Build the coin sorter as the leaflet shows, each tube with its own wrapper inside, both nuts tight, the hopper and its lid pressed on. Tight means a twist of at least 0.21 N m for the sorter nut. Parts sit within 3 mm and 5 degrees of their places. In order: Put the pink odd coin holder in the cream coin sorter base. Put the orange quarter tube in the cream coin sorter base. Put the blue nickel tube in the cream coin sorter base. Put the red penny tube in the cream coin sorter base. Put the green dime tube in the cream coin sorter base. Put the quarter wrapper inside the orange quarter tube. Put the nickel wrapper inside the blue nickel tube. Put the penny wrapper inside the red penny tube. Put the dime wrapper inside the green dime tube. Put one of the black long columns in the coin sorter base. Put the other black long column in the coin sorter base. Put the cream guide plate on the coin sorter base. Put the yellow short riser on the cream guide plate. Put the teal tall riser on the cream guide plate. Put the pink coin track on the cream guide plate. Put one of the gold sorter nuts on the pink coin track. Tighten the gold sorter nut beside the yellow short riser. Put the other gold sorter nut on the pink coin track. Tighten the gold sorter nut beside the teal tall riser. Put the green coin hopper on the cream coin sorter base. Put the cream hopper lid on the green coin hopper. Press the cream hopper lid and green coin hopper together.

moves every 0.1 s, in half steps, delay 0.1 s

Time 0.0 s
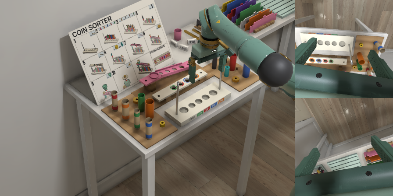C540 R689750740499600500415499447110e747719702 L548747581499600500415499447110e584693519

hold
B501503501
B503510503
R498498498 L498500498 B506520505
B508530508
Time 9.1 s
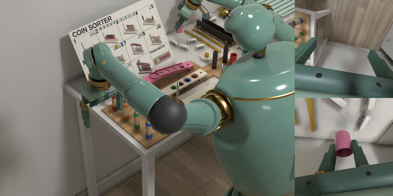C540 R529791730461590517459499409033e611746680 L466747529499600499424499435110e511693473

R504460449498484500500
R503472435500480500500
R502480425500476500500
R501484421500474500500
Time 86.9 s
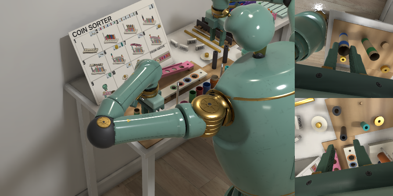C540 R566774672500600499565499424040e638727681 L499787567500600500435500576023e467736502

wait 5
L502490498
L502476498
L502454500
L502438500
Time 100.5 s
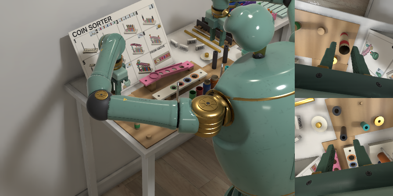C540 R566774672500600499565499424040e637727682 L467787604499600500434499575030e464738532

L500498498500500500497
L502498498
L502498500500500500497
hold
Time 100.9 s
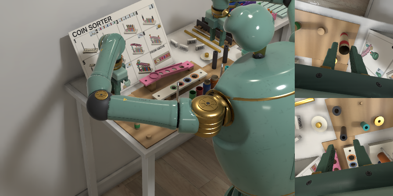C540 R566774672500600499565499424040e637727682 L467787604499600500434499575027e464738532

L500500498500500500497
L500500498
hold
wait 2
L500488500
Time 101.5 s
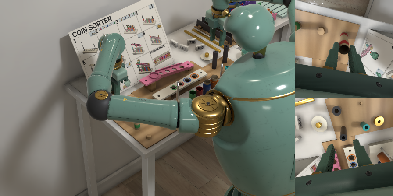C540 R566774672500600499565499424040e637727682 L467787604499600500434499575021e464738533

L500476500
L502454498
L502438498
L504432502
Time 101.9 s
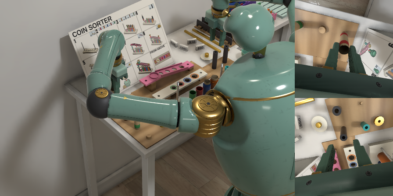C540 R566774672500600499565499424040e637727682 L467782604499600500434499575021e464735533

L510436503
L529448505
L547464507
L562478511
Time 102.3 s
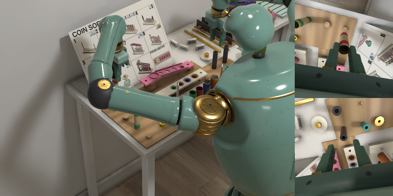C540 R566774672500600499565499424040e637727682 L468769604499600500434499575021e465727534

L570484512
L572486512
L574488512
L576488512
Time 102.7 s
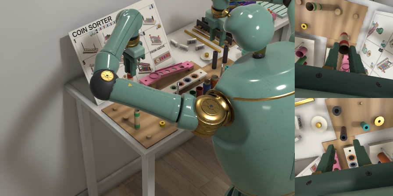C540 R566774672500600499565499424040e637727682 L484764607499600500434499575021e467722538

L574488512
L574488512
L574490512
L576490512
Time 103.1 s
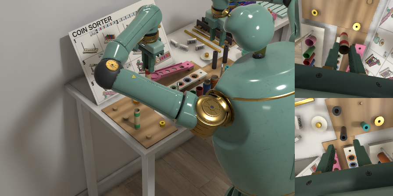C540 R566774672500600499565499424040e637727682 L498762609499600500434499575021e470716545

L576490510
L575494506
L575496502
L576498499
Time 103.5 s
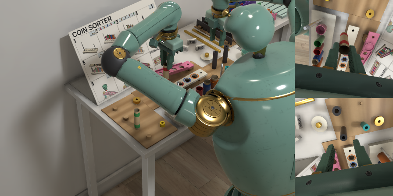C540 R566774672500600499565499424040e637727682 L515760612499600500434499575021e475711554

L575498502
L575498502
L574500500
L566508501500500500500e531494541
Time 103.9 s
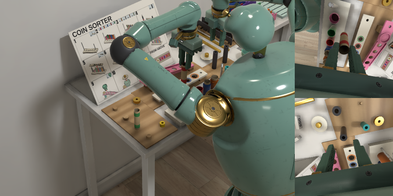C540 R566774672500600499565499424040e637727682 L533760612499600500434499575021e482706562

L556514500
L538518500
L520514498
L508508497
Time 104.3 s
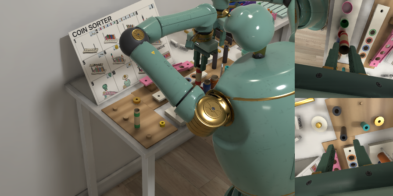C540 R566774672500600499565499424040e637727682 L545763612498600500434499575021e488706569

hold
L500500500
hold
hold
L502502500
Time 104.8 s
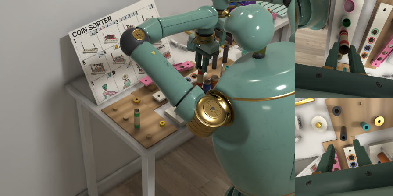C540 R566774672500600499565499424040e637727682 L546764612499600500434499575021e488706570

L502506500
L502508500
L500510498
L500510498
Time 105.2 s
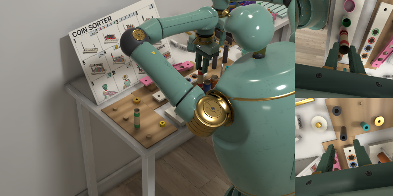C540 R566774672500600499565499424040e637727682 L546766612499600500434499575021e488707571

L500510498
L502510498
L502510500
L502510500
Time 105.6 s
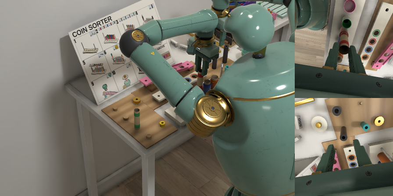C540 R566774672500600499565499424040e637727682 L546768612499600500434499575021e487708571

L500510500
L500510498
L500510498
L500510500
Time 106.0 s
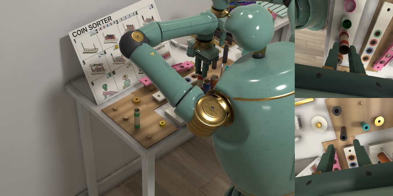C540 R566774672500600499565499424040e637727682 L546770612499600500434499575021e487710572

L500510500
L500510498
L500510498
L502510500
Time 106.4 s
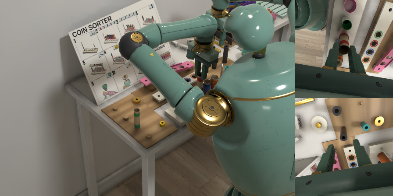C540 R566774672500600499565499424040e637727682 L546773612499600500434499575021e487711572

L502510500
L500510498
L500510498
L500510500
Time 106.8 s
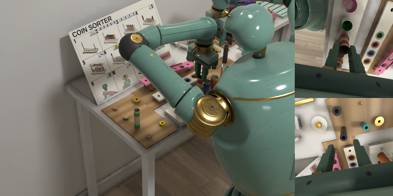C540 R566774672500600499565499424040e637727682 L546775612499600500434499575021e486713573

L502510500
L502510498
L500510498
L500510500
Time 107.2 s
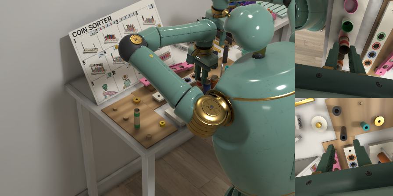C540 R566774672500600499565499424040e637727682 L546778612499600500434499575021e486714574

L502510500
L502510498
L500510498
L500510498
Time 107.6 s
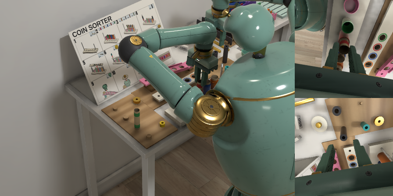C540 R566774672500600499565499424040e637727682 L546780612499600500434499575021e486716574

L500510498
L502508500
L502508500
L500510500
